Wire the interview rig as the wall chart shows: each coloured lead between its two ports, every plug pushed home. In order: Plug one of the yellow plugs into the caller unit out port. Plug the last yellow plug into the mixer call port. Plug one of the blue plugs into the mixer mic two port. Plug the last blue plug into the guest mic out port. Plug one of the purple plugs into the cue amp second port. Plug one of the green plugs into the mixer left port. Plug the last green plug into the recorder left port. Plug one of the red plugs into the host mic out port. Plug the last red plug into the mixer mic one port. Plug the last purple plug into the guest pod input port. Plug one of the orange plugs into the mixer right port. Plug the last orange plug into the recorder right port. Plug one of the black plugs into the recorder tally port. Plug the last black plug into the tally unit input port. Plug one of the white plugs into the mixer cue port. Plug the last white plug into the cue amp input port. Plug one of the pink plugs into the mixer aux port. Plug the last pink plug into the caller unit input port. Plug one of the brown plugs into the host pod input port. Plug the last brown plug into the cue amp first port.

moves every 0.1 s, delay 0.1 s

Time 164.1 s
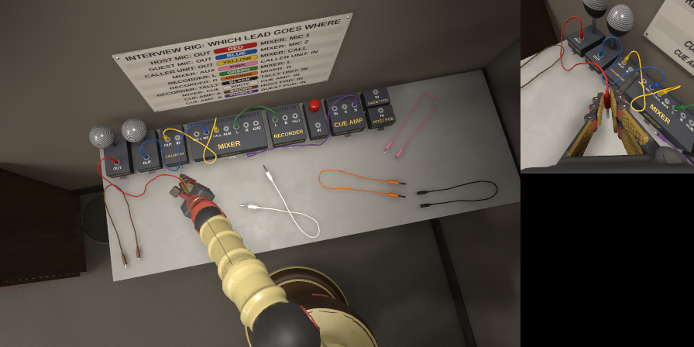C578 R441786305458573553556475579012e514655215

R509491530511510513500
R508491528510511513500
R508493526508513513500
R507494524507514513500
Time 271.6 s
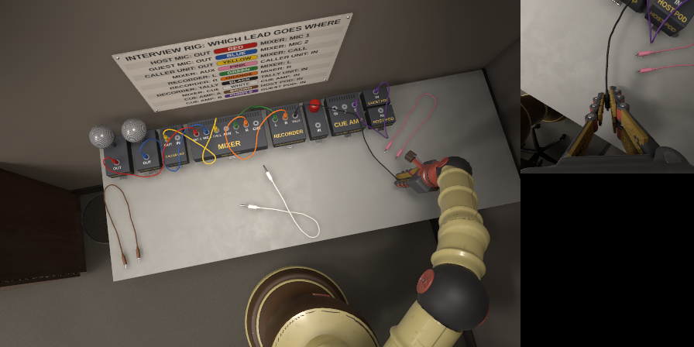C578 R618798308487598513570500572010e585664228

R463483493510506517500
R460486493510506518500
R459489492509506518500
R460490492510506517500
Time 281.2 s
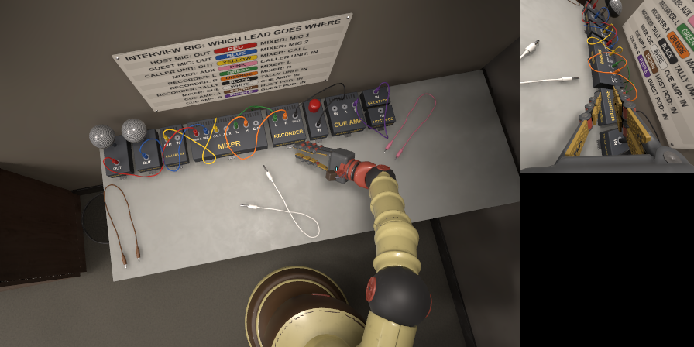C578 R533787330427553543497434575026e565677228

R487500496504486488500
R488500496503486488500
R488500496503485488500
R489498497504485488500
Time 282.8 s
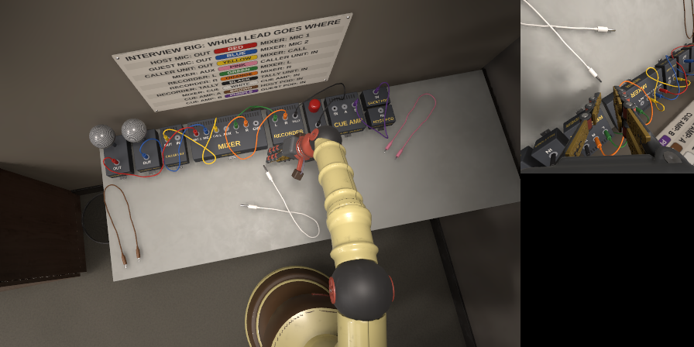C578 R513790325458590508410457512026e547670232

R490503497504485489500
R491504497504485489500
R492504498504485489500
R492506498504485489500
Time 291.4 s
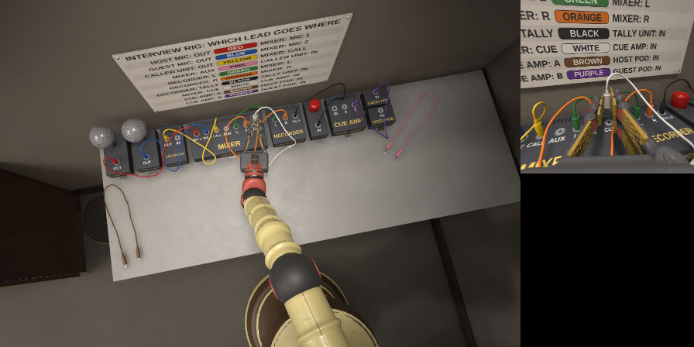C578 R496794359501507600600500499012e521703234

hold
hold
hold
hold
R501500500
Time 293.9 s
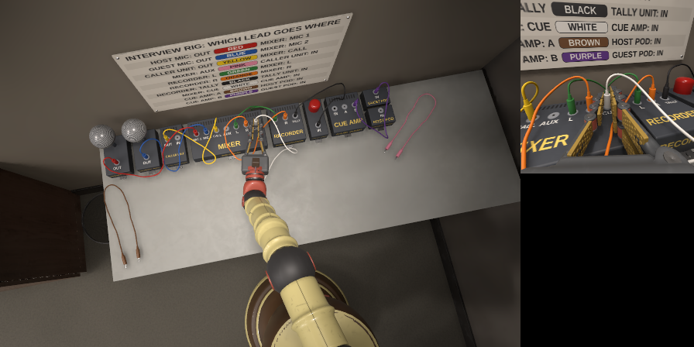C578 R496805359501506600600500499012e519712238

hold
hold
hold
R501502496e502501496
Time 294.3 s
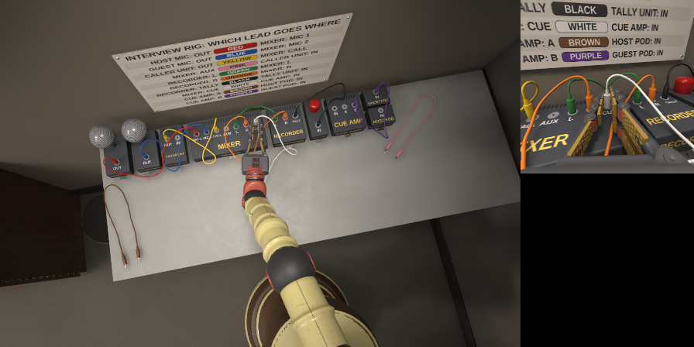C578 R496805359501506600600500499012e519712238

R501497496
R501496496
R501496496
hold
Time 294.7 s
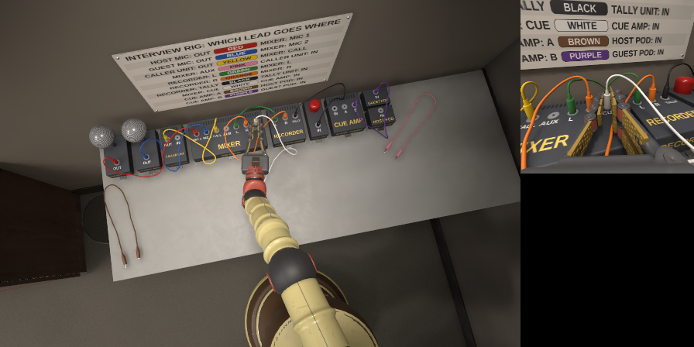C578 R496805359501508600600500499012e520711237

hold
R501497498500500500500
hold
hold
hold
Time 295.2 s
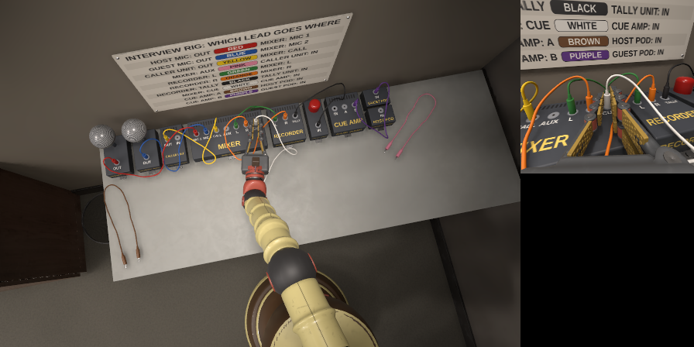C578 R496805359501508600600500499012e520712237

R501498499
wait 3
R501498499500500500514
R501498499500500500510
hold
hold
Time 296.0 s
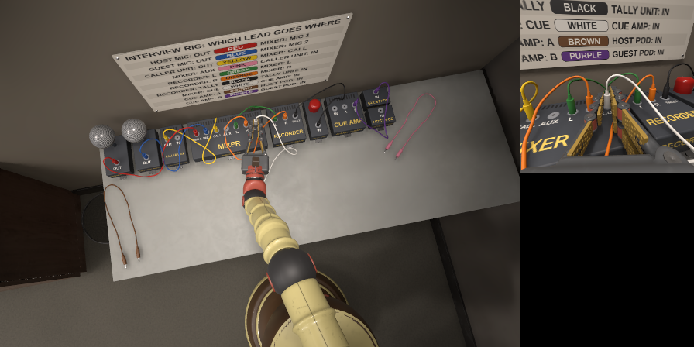C578 R496805359501508600600500499012e520712237

hold
hold
hold
hold
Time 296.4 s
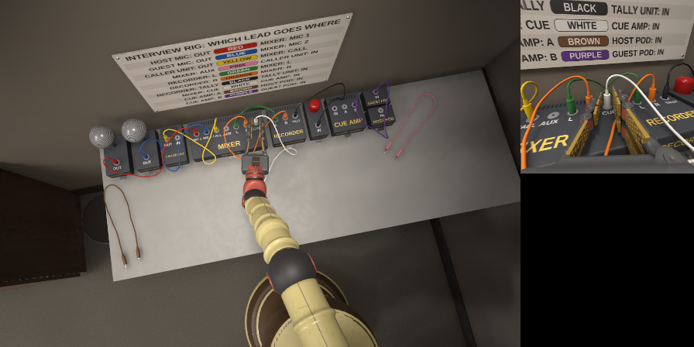C578 R496805359501508600600500499022e520712237

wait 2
R500492483
R500487469499500500503
R500483467494503498500
R501483475489507496500
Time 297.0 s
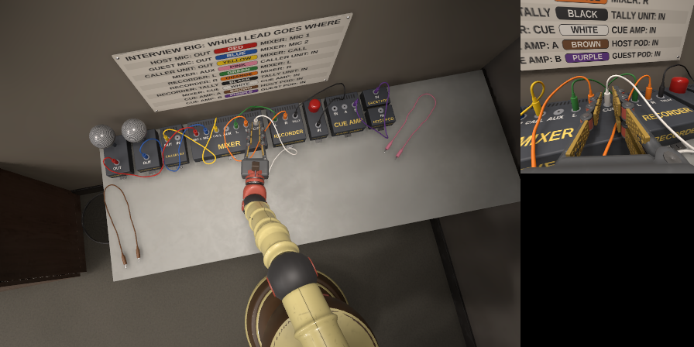C578 R496802353501509600600500499022e520707233

R500483482485509496500
R501485485483509496500
R501484486482508498500
R502485484481507501500
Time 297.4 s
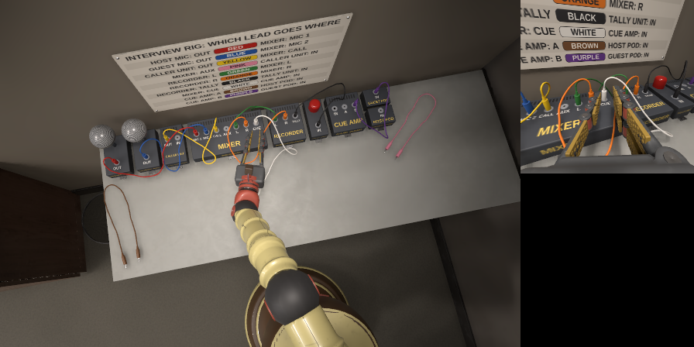C578 R497796344513528595599493489025e518691225

R501484482480506503500
R501484480480505504500
R500485477481505505500
R500488474481505505500
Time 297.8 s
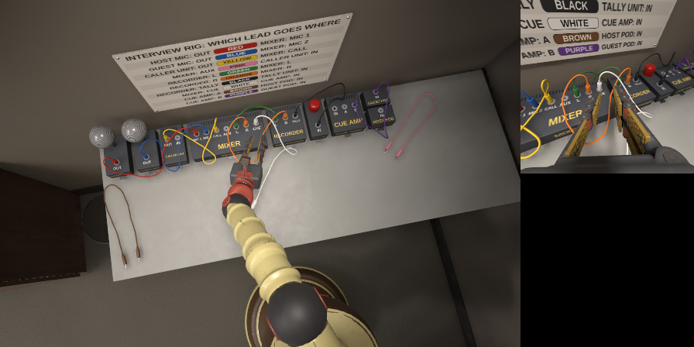C578 R497790337519553582598491483025e520675220

R500490473481504506500
R501492471481505507500
R501496468481505506500
R500498466482506506500
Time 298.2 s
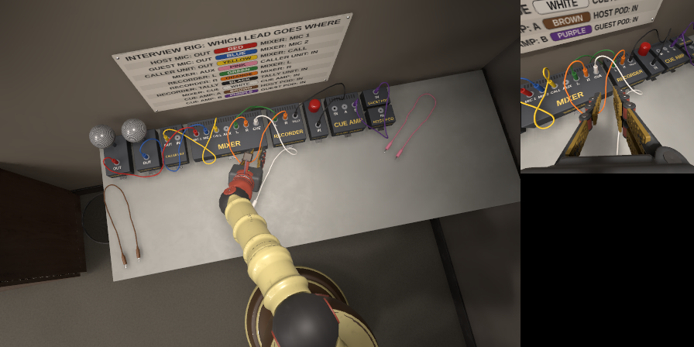C578 R497787324519577561597494478025e522657217

R501499466482507506500
R501498467481507505500
R501498469481506505500
R500499471481506507500
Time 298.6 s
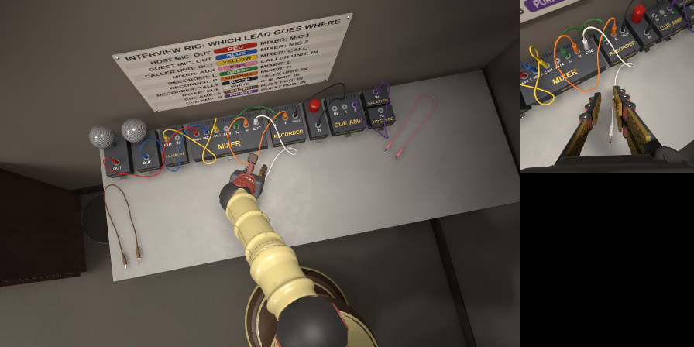C578 R498786312517590541596494471025e523651217

R500500473481506508500
R500500476482505509500
R500501479484504509500
R499500482486504509500
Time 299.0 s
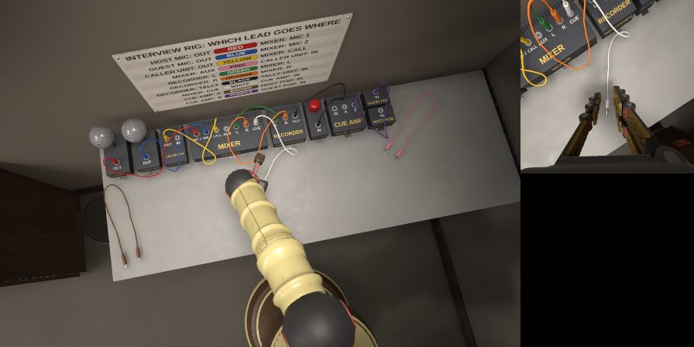C578 R498787299509599511593496464025e526648220

R499500485488504508500
R499501489491503507500
R500503492493501505500
R501504494495501503500
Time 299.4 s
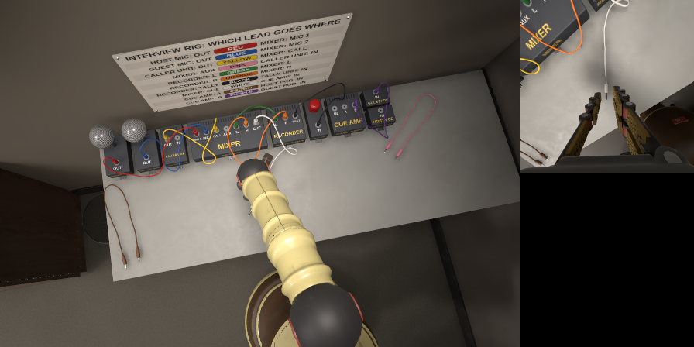C578 R497788294500600497592499460025e528649223

R501502496
hold
hold
hold
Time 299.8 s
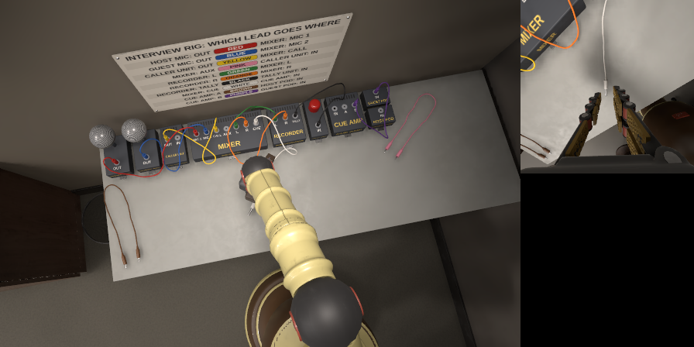C578 R497790293497600492591500459025e528650224

R501509499500500500503
R500519499
R499528499500501500500
R498530500500503500500
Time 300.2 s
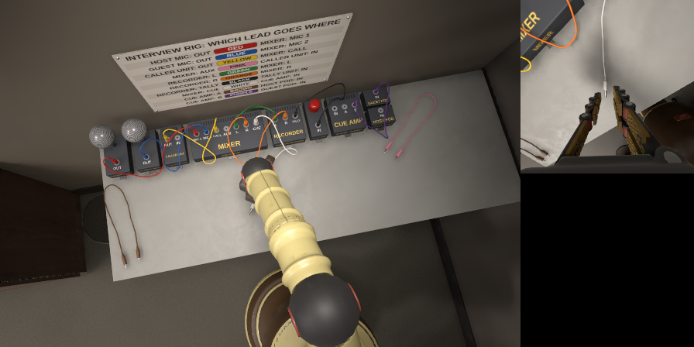C578 R497794293497600492591499459025e527652227

R498531499500503500503
R498529499501502500496
R499526498
R500522498501501501500
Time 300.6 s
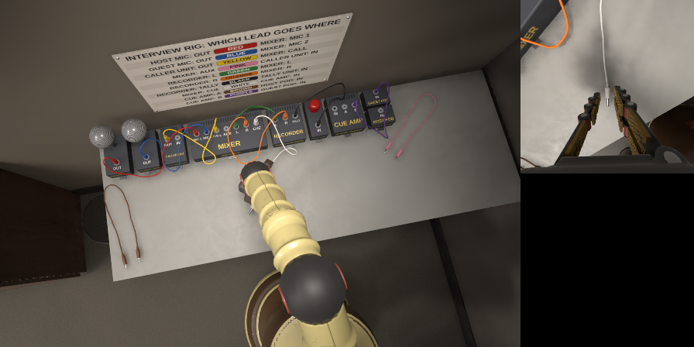C578 R496809293498600492590499456026e523660235

R500517499
R501513500
R501508500
R501505499
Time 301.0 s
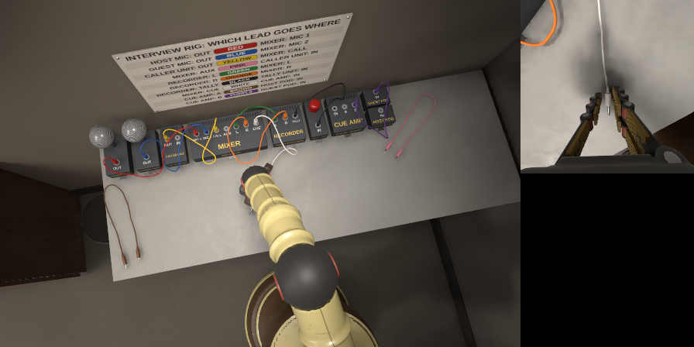C578 R496816293497600492590500455023e522664238

R501502498
R501501499500500500477
hold
hold
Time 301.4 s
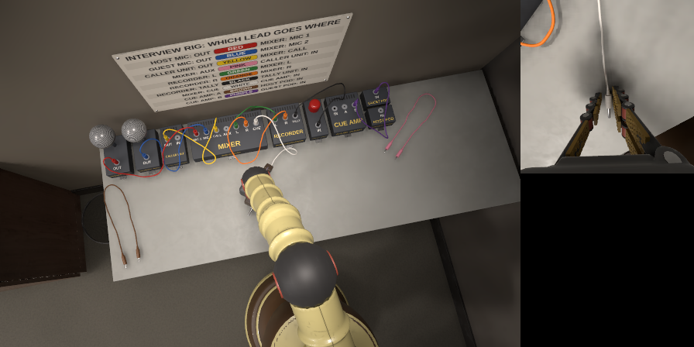C578 R496818293497600493589500455023e522665239

hold
hold
hold
hold
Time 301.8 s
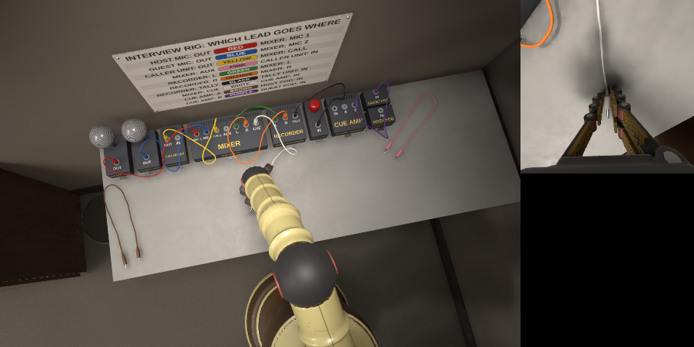C578 R496818293497600493589499455013e522665239

hold
hold
hold
hold
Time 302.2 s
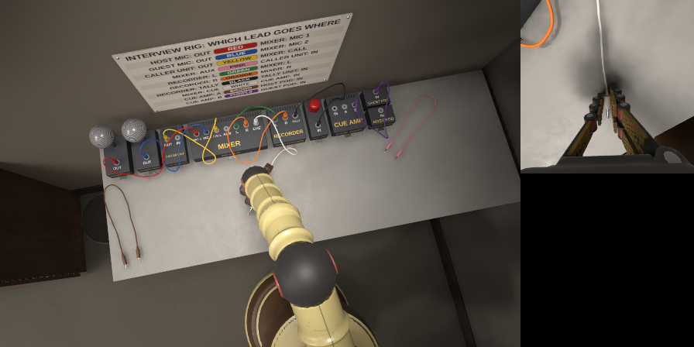C578 R496818293497600492589499455012e522665239

hold
R500486499503499501500
R501471499506497502500
R502461499511494502500
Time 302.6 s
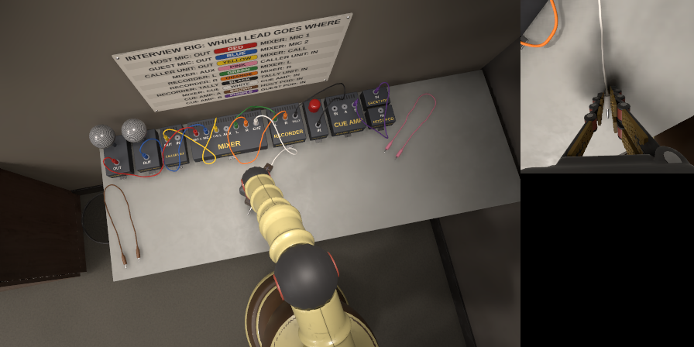C578 R496815293496600495590501456012e522663238

R504460500514492502500
R508461505516492502500
R513463510516493502500
R522468517517496502500
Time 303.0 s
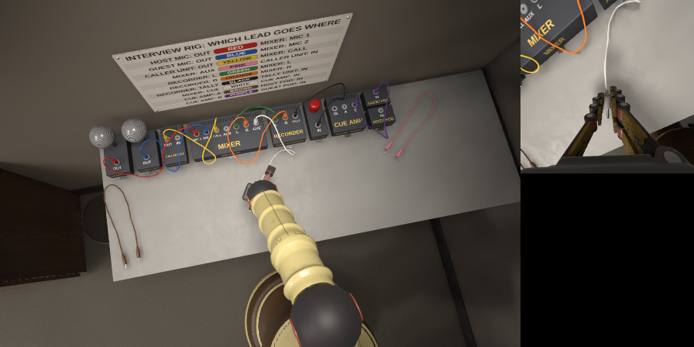C578 R499796296491598519594514470012e531649219

R530474523518499502500
R534482526518502502500
R535488528519504502500
R534492527519504502500
